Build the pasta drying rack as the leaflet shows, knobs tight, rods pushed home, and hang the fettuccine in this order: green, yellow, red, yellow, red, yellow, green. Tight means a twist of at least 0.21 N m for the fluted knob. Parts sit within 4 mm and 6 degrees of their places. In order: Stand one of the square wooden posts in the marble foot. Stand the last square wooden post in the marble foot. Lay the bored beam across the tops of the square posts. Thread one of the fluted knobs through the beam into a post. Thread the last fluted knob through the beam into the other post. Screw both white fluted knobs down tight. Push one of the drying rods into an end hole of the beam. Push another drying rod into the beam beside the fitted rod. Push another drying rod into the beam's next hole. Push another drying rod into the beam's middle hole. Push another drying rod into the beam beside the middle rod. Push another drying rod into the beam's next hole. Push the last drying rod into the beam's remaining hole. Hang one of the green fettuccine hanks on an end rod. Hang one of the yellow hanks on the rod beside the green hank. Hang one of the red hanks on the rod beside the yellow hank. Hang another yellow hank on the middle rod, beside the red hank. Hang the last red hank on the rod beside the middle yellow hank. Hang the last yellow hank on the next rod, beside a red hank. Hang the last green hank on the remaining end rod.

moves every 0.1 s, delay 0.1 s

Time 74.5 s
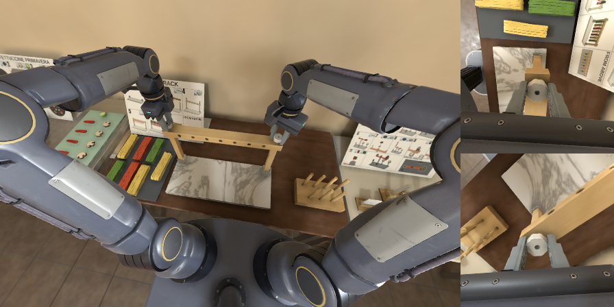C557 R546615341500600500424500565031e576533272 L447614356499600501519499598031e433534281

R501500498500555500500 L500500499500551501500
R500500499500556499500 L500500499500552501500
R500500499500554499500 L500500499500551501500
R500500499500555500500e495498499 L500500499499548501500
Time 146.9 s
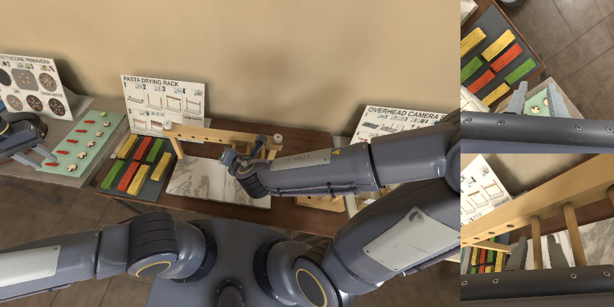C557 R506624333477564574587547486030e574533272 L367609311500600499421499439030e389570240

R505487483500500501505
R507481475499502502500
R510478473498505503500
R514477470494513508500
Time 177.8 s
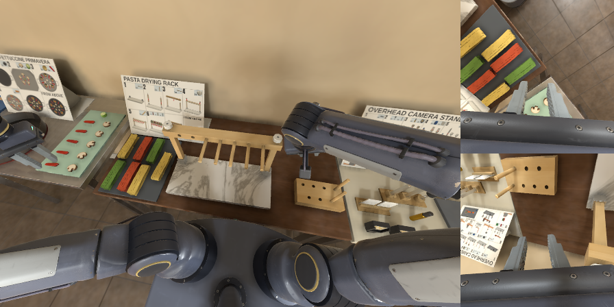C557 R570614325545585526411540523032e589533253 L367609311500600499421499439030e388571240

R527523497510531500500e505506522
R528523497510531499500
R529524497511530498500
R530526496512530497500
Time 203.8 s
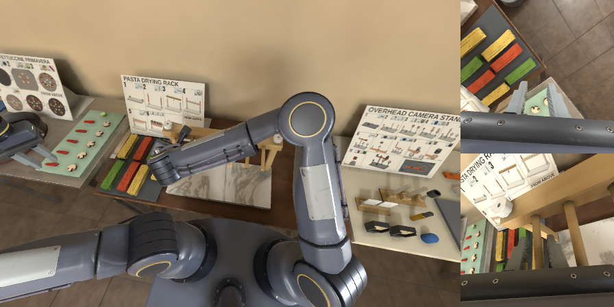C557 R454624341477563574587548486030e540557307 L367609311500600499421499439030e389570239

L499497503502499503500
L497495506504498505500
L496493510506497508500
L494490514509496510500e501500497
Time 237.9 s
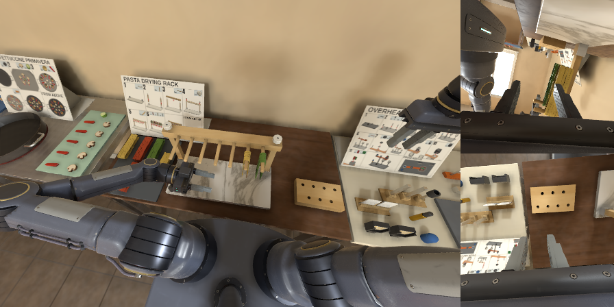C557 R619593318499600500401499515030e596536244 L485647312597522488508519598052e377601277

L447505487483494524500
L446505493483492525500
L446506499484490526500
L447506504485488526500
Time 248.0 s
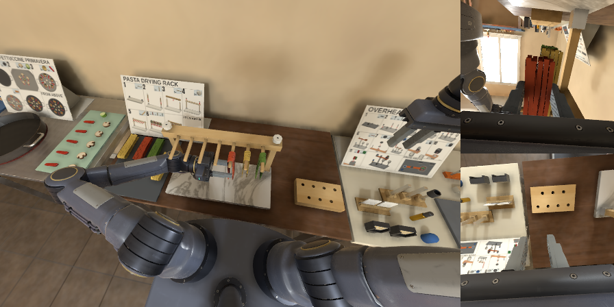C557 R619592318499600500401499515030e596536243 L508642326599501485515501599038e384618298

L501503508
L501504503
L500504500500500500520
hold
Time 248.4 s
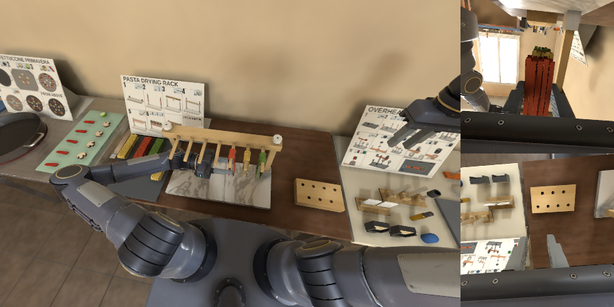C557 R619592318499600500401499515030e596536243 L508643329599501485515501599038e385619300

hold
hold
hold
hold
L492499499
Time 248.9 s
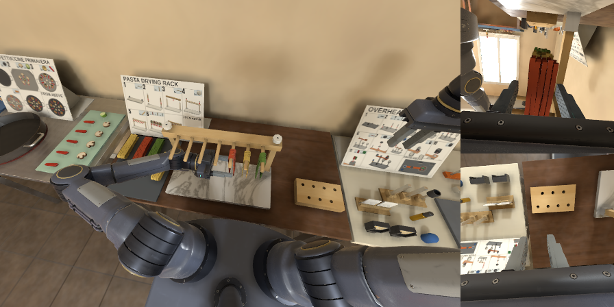C557 R619592318499600500401499515030e596536244 L508644329599501485515501599058e385620300

L483499498
L476500499
L475500501
L474500501
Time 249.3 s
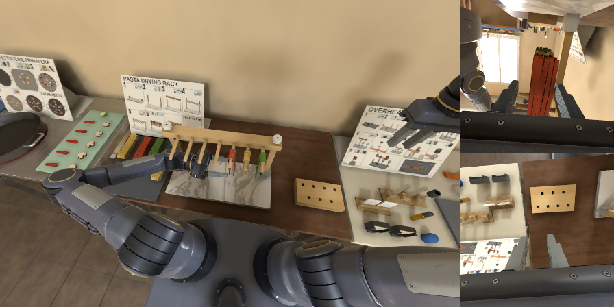C557 R619592318499600500401499515030e596536244 L502644328599501485515501599058e383618296

L475500498500500500495
L479500488499501502500
L481500478496501505500
L475502470491502510505
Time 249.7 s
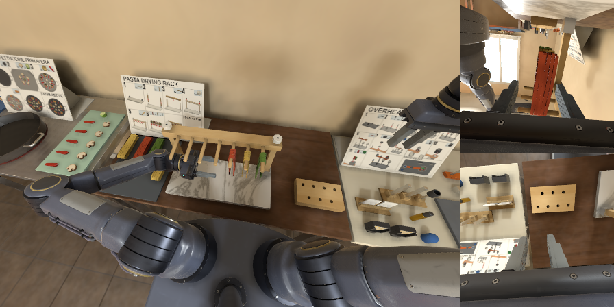C557 R619592318499600500401499515030e596536244 L491644327599502485515502599058e379613288

L467504466487503516500
L458504470483503521500
L453504479481502525500
L454504490481501526500
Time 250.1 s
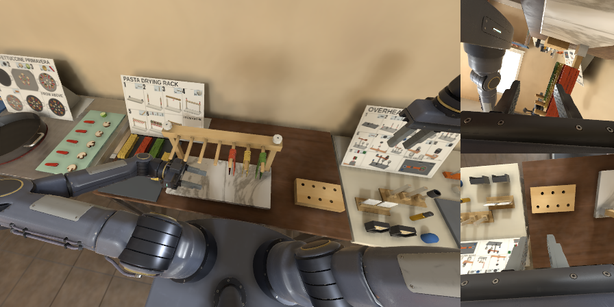C557 R619592318500600500401500515030e596536244 L477645314596520480515523596053e379591276

L455504496481499526500
L455504500482497527500
L458504503484495527500
L458504505484494528500
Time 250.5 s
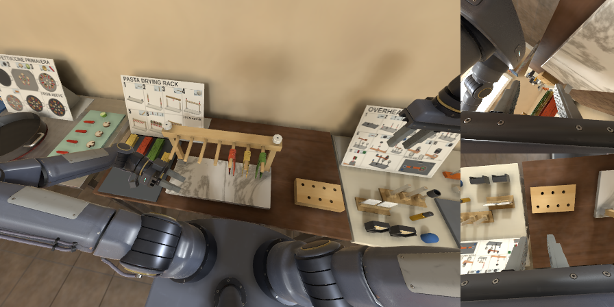C557 R619592318499600500401499515030e596536244 L460647311585545473501550587053e389566273

L458504507485492528500
L459504511487490528500
L461504514489489529500
L463504518491489529500
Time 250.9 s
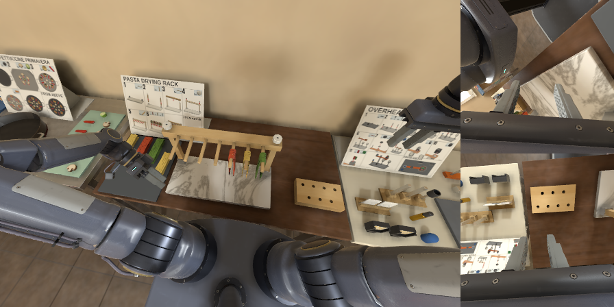C557 R619592318500600500401499515030e596536244 L439649314562572467464563569053e400554276

L466504523492488528500
L472505532494486529500
L481505539496485529500
L492506544498485528500
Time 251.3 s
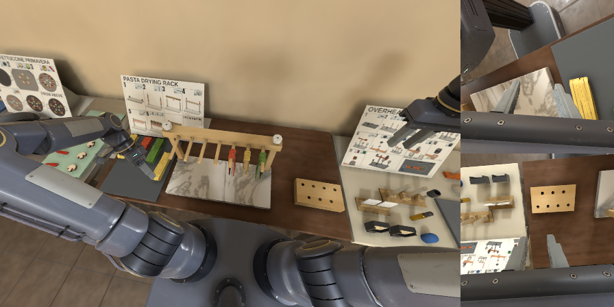C557 R619592318500600500401500515030e596536244 L424651325533588466428547551053e405551283

L499510548499485528500
L503517546501486525500
L503522539502488521500e510520539
L502522525502492515500
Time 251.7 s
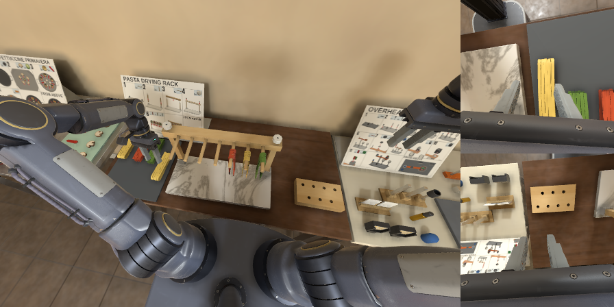C557 R619592318500600500401499515030e596536243 L422655344504595468406515532053e409556299

L501518510502495508500
L501510502
L501503500501500501500
hold
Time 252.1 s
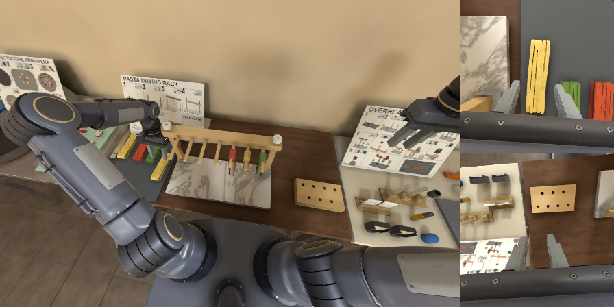C557 R619592318500600500401499515030e596536243 L423662351493595469403500523053e411561307

hold
L500509499
L500520500
L500527501
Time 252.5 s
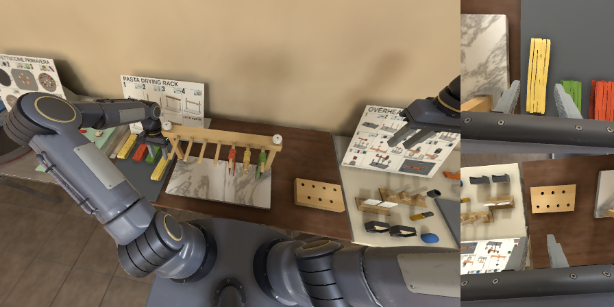C557 R619592318499600500401499515030e596536243 L423664351492595470403499524053e411562308

L500528501
L500523499
L501516499
L500507499
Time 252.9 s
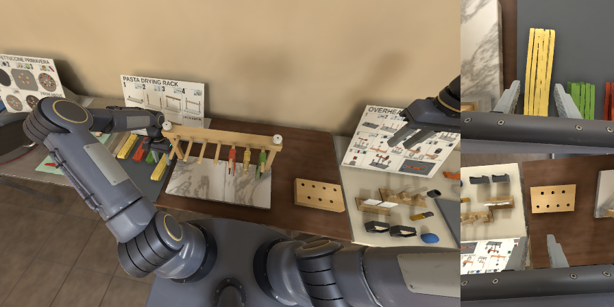C557 R619592318499600500401499515030e596536243 L423676352492595469403500523053e411568313

hold
hold
L500499499500500500481
hold
hold
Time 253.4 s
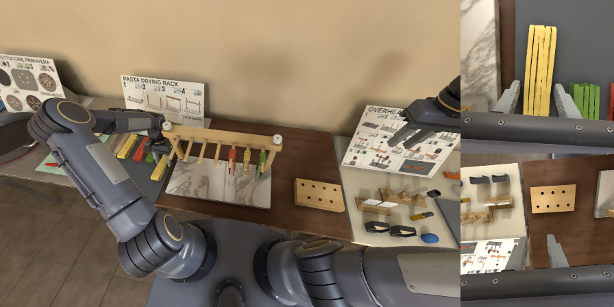C557 R619592318499600500401499515030e596536243 L423678352492595470403500524053e410569314

hold
L500500499
hold
L500499499500500500495
L500494499
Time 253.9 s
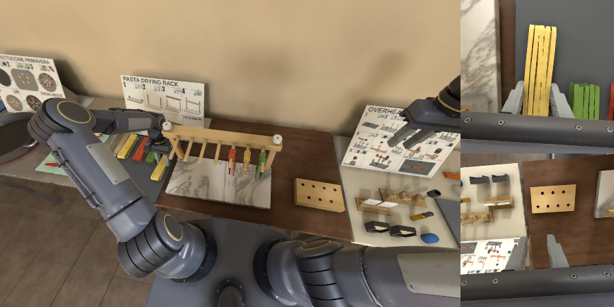C557 R619592318499600500401499515030e596536243 L423678352492595470403500524038e410569314

L500487499
L500479499
L500475499
L501479499e499491492
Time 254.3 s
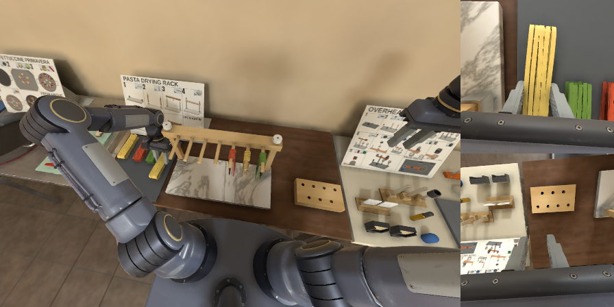C557 R619592318499600500401499515030e596536243 L423671352492595470403499524037e411566312

L501486499
hold
L500497499
L500499499
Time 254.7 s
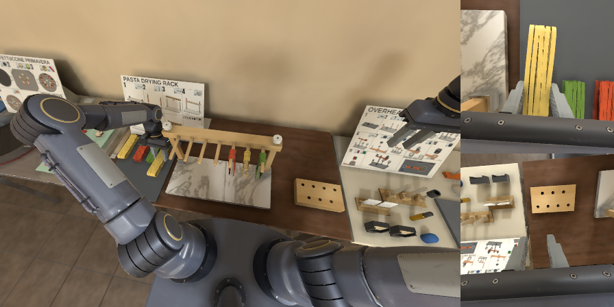C557 R619593318499600500401499515030e596536243 L423667351492595469403500524037e411563309

hold
hold
hold
L500491497500498498500
L500482492499494496500
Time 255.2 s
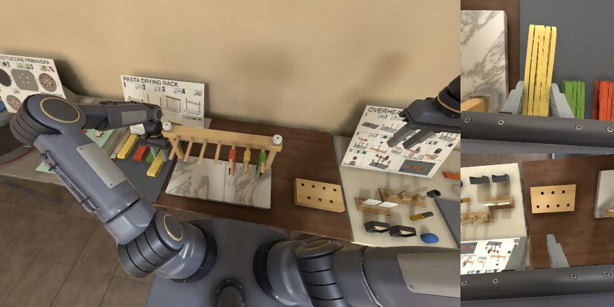C557 R619592318499600500401499515030e596536243 L423666351493595469403500523037e411563309

L499475479497489492500
L498474466495485488500
L498476457493481485500
L500481453491478483500
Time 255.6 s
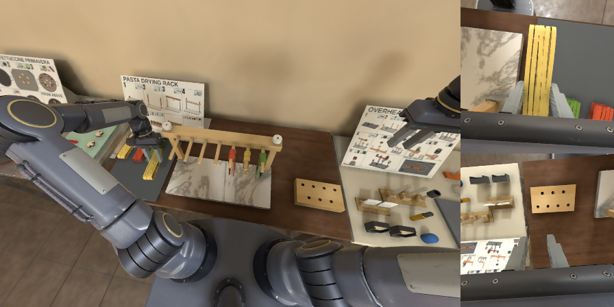C557 R619592318499600500401499515030e596536243 L423657343508594466401511509037e409557300

L505486455489478483500
L512488458487478483500
L521489465486478483500
L529490470485479483500
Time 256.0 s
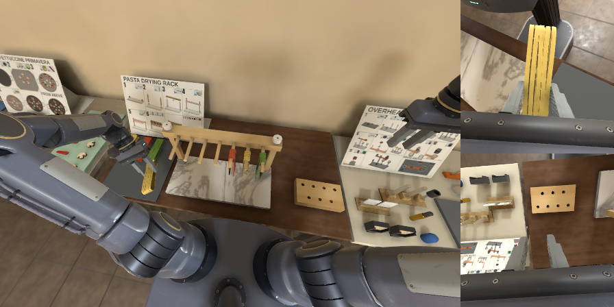C557 R619592318499600500401499515030e596536244 L426650323546580461412535469037e406553288

L535491475484480482500e489508494
L537492481483482482500e487512498
L538492485481483483500e487515503
L540493488480484483500
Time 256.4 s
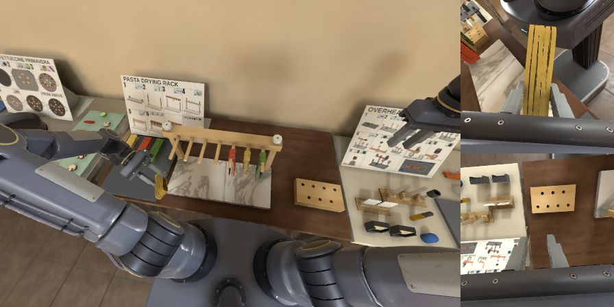C557 R619592318499600500401499515030e596536244 L441647314575554462436544437037e402555285

L542494491480485482500
L543494493479486482500
L542494494479488482500
L544493495478490481500
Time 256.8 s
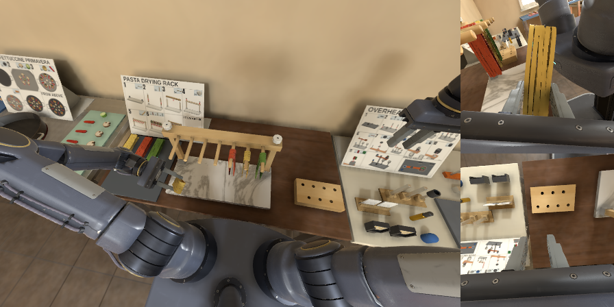C557 R619592318499600500401499515030e596536244 L460644310593520468463533413037e396564289

L546493495478491481500
L547493496479492482500
L546494498482494484500e491548521
L544495500485497486500e494547521
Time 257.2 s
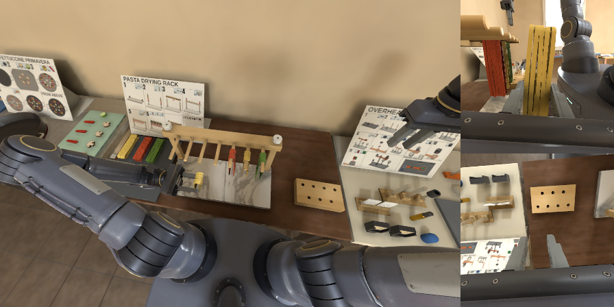C557 R619592318499600500401499515030e596536244 L480641309597485480481511402037e390581297

L531497502490498491500
L520498503495499495500
L509499502
L502500500500500500500
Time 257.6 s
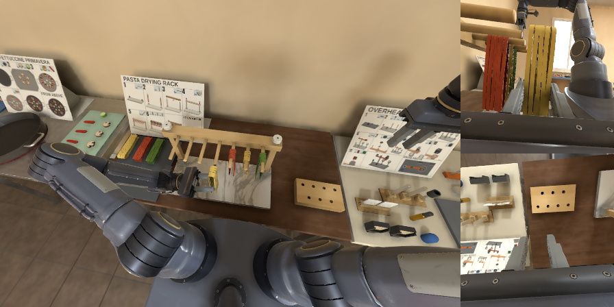C557 R619592318500600500401499515030e596536244 L492640311594470485484500401037e389597305

L500500499
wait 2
L501498502500499499500
L502496505500499497500
L502497506
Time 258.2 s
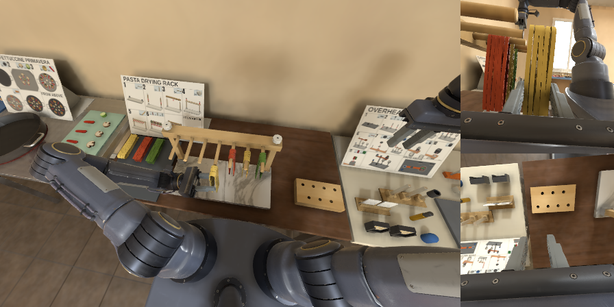C557 R619592318499600500401499515030e596536244 L492640311594470485485500401037e389597305

L502498506
L501498506
L501499505
hold
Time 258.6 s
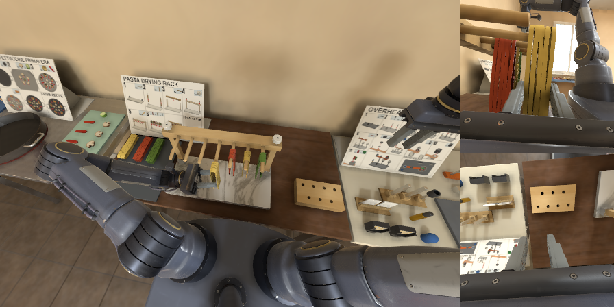C557 R619592318499600500401499515030e596536244 L493639314594468486485501401037e390598307

hold
hold
hold
L501499507
L502499515
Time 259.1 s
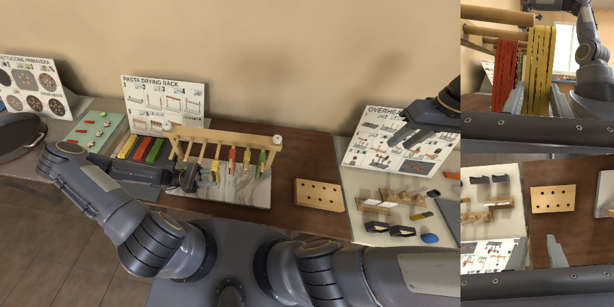C557 R619592318499600500401499515030e596536244 L493639315594468486485501401037e390598307

L503499521
L503499523
L503499520
L502499516
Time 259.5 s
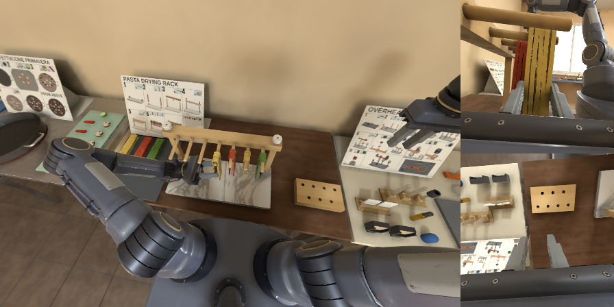C557 R619592318499600500401499515030e596536243 L494639325594468485485501401037e393598310

L501501511
L501502507
L501503503
L500504500500500500521
